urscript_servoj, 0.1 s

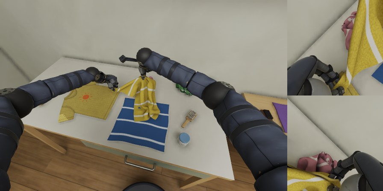R joints 73 6 -73 62 37 -75 60, 695 2 177, 0 0 -100, 100 -7 0, 7, tips 15 36 124, 24 59 126, 7 58 125, -10 43 56, -22 41 51. L joints 74 33 -95 62 78 -35 11, 699 197 69, 0 0 -100, -91 41 0, 1, tips 21 -40 123, 23 -58 125, 5 -54 124, -10 -43 56, -22 -42 51. Torso joints 783. Base. Head 0 49. Camera 129 0 652, 66 0 -75, 0 -100 0
servoj([1.2766, 0.1061, -1.2766, 1.0864, 0.6417, -1.3078, 1.0460]) # right
rq_move(236) # right
set_thumb([0.015, 0.036, 0.124]) # right
set_index([0.024, 0.059, 0.126]) # right
set_middle([0.007, 0.058, 0.125]) # right
set_ring([-0.010, 0.043, 0.056]) # right
set_little([-0.022, 0.041, 0.051]) # right
servoj([1.2966, 0.5686, -1.6653, 1.0789, 1.3534, -0.6114, 0.1963]) # left
rq_move(253) # left
set_thumb([0.021, -0.040, 0.123]) # left
set_index([0.023, -0.058, 0.125]) # left
set_middle([0.005, -0.054, 0.124]) # left
set_ring([-0.010, -0.043, 0.056]) # left
set_little([-0.022, -0.042, 0.051]) # left
set_torso([0.783])
set_base([0.000, 0.000, 0.0000])
set_head([-0.0006, 0.8500])

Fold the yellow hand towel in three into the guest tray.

servoj([1.2868, 0.1133, -1.2741, 1.0928, 0.6518, -1.3157, 1.0413]) # right
rq_move(255) # right
set_thumb([0.016, 0.044, 0.122]) # right
set_index([0.023, 0.054, 0.124]) # right
set_middle([0.006, 0.055, 0.124]) # right
set_ring([-0.011, 0.042, 0.057]) # right
set_little([-0.022, 0.042, 0.051]) # right
servoj([1.2965, 0.5687, -1.6653, 1.0789, 1.3538, -0.6117, 0.1952]) # left
rq_move(254) # left
set_thumb([0.018, -0.060, 0.114]) # left
set_index([0.021, -0.045, 0.120]) # left
set_middle([0.005, -0.047, 0.120]) # left
set_ring([-0.010, -0.043, 0.057]) # left
set_base([0.000, 0.000, 0.0001])
